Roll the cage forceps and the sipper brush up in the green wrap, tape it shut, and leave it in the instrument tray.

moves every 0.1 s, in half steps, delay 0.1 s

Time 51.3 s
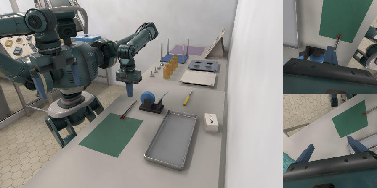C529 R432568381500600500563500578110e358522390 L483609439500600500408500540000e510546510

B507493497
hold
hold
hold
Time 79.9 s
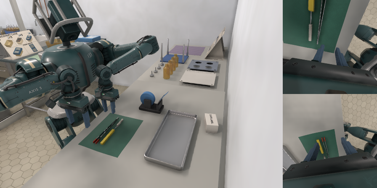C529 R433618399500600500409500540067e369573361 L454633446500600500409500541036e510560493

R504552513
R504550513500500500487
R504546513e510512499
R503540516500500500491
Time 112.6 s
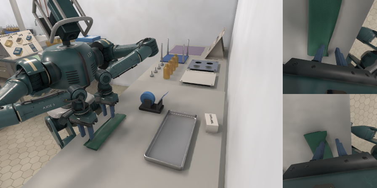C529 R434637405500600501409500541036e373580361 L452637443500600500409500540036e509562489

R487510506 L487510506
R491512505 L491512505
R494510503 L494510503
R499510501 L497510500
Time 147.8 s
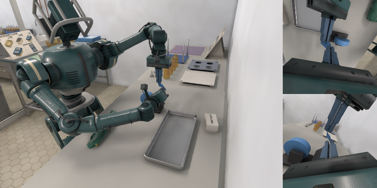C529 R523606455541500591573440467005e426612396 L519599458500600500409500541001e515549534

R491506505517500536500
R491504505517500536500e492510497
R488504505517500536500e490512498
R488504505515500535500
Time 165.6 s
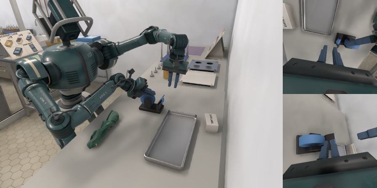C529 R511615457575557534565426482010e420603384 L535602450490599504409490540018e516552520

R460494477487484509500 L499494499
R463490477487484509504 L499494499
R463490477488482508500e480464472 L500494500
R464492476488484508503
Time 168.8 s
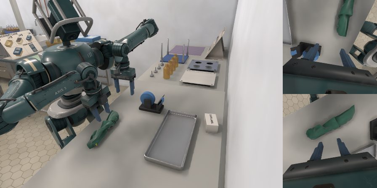C529 R454614408509599512554485583046e388579363 L474610450500600500409500540069e511542515

R471508465487484509500 L470524497
R471508465485484508504 L468524497500500500505
R471508465485484508500 L468526497e490496471
R472508466488486508500 L469522496e490496474
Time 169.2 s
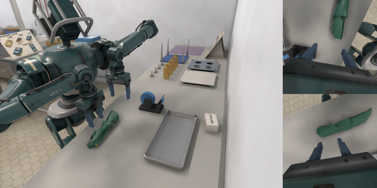C529 R448616400503600503544496590050e383578362 L468615449500600500408500540079e509542510

R483504481 L482514498e494498484
R493500493497496503500
L500502500
hold
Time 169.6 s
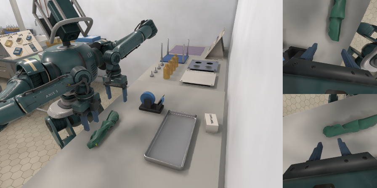C529 R445616398500600500540500592050e382578362 L466617449500600500409500540079e509542507

hold
R500504497500496497500 L500502497501500504500
R499506496500490494504 L502504496503500506503
R497506494502486493500 L503504494504500507500
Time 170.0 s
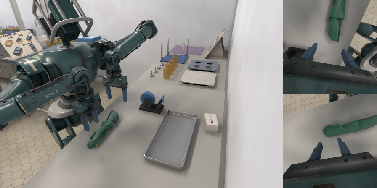C529 R445617397502600500537499593050e381579361 L466617448498600501409498540081e509543507

R496506493505484493500 L502504493504500507494
R496510493505482493500 L502506493502500509500
R496510493503482492500 L500508494502500509493
R498510491503480492500 L502508493504500510500
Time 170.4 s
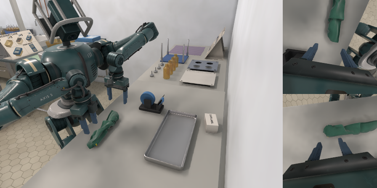C529 R445618396507600503525495597054e376580361 L466618447492600503409491540073e511546507

R498510491503478492500 L503508492505500512500
R496510490503478492500 L505510490505500512500
R496510490503476489505 L505510490505500512495
R496512490503474489500 L505510490505500512500
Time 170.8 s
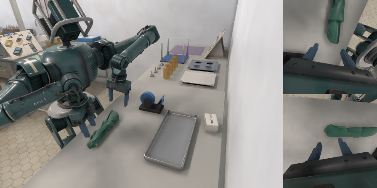C529 R444620394512599507509491599054e370583361 L467620445484598507410482540068e512550506

R495512488503474489503e467502503 L505510490505500512500
R495512488505474490500 L505510490505500512500
R495512488503472489500 L503510489506500513495
R495512488505472487500 L503512489506500513500
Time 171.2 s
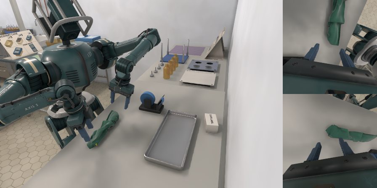C529 R443623391518597513489489599059e363584361 L468622443475596511412473539063e513554504

R495510488505470487500 L503510489506500513497
R495510488505472487504 L505510490505500514500
R494512487505470487504 L505510490506500516497
R494514487505470487500 L506510489506500516500
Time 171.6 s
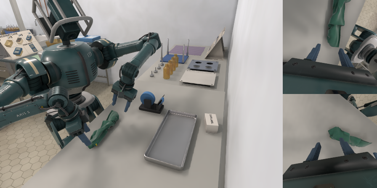C529 R442625389523595521467487593063e357585362 L469625441465592515415462537057e514559502

R494514487505470487500 L505510487506500513497
R492512488503470489500 L505510487506500513500
R495510488503472489503 L504510486506500513500
R495512488505472487500 L503510489505500514500
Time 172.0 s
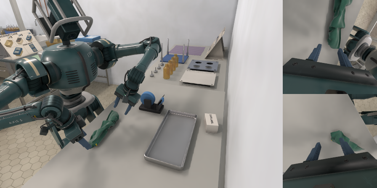C529 R441628386526592529447488584063e352586363 L469627438456588519420452535054e514565499

R492512488505472487500 L503510489505500514495
R492512488503472489500 L505508490506500513500
R493512490505472490500 L503508489506500513500
R495512491505474490500 L505506490505500512500
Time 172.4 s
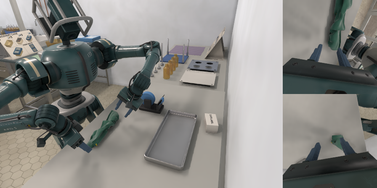C529 R439630384526589538430491571064e350588364 L470628436448582523425443533049e514569496

R495510491503476489503 L505508490505500512496
R495510491503476489500 L503508492505500512500
R495510491503478492504 L503508492505500512500
R495510491503480492500 L505508490504500510500
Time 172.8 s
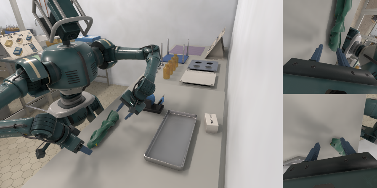C529 R438633382526586545418495558069e349589365 L471630434441576526430435531045e513573493

R493508493503480492500 L505506490504500510496
R493508493502482493500 L503506492504500507500
R495508494503484494500 L503504494504500507500
R496506496503484494500 L503504494504500507500
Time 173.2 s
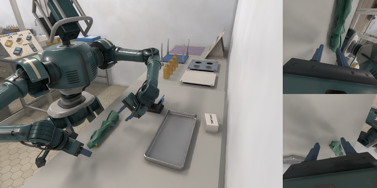C529 R437634381524583550411498546069e349590365 L472631432436572528434430529041e512577491

R497504494502486496504 L503504494503500506500
R497502497500492497500
R499502499500498497497 L500502500500500500503
R500500500 L500500500500500500500
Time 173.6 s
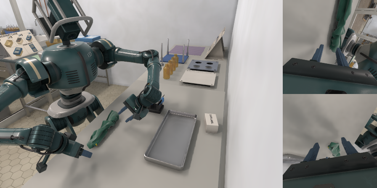C529 R436635380523582552408500540070e350591365 L472632432434570529436428528044e511578490

L500500500500500500496
hold
hold
hold
L497498500497504500500
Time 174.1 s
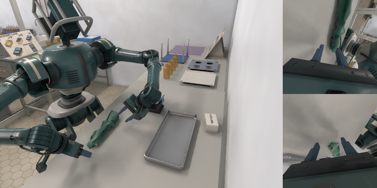C529 R436635380523582552409500540070e350591365 L472632432434570529436428528040e511578490

L494494500496510498500
L494490500494514497500
L494490500492514497500
L493492501492514497500
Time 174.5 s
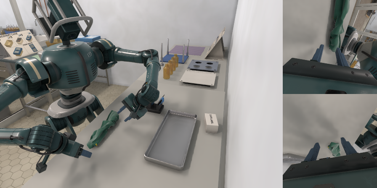C529 R436635380523582552409500540070e350591365 L471630432438572531438431537040e511577489

L492492500492516497500
L489492499490518495500
L489492499489518497504
L492492500489518497500
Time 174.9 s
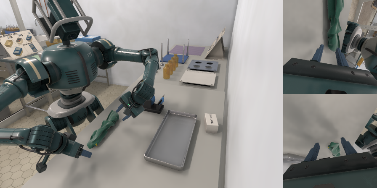C529 R436635380523582552409500540070e350591365 L469628432444576533441435549044e510575487

L492492500489520497497
L489494499487522495500
L489494499487522495500
L487492498487522495500e492482491
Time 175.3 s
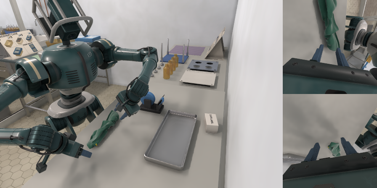C529 R436635380523582552409500540070e350591365 L467627432452580534448442562041e509573486

Re500494497 L487492498487524495500
L487494498487524495500
L489494497486524494504
L487494498486526494500
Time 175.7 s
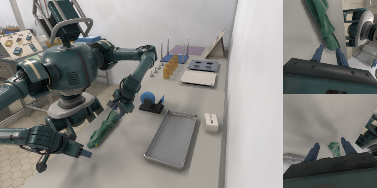C529 R437635380523582552409500541070e350590364 L464626431461585534458450576044e507570484

L486494496485526495500
L486496496485526495500
L486498496486526494500
L487498495486526494500
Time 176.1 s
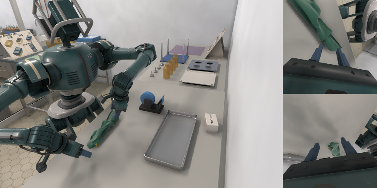C529 R436635380523582552409500540070e350590364 L461625430472591531473462588045e506567483

L487496495485526495503
L487496495486526496500
L486498496486526494496
L487500495486524494500
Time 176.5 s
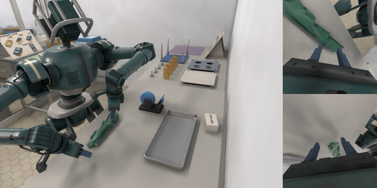C529 R436635380523582552409500541070e350590364 L459624430480594526487471595044e505566482

L487498495487524495500e494484497
L487500495486524496500
L486500496486524494500
L486502496487524495500
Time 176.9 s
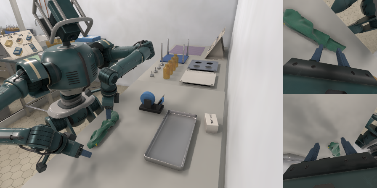C529 R436635380523582552409500541070e350590364 L456624429488597520503480598044e504563481

L487500495487524495504
L490502495487522495500
L489502497487520495500
L489504497489518497500
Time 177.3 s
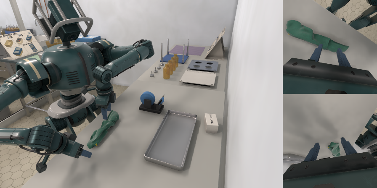C529 R436635380523582552409500541070e350590364 L454624428494599513518489598048e503562481

L489504497489518497500
L490504495490518495500
L490504495492518497503
L492506497492516497500
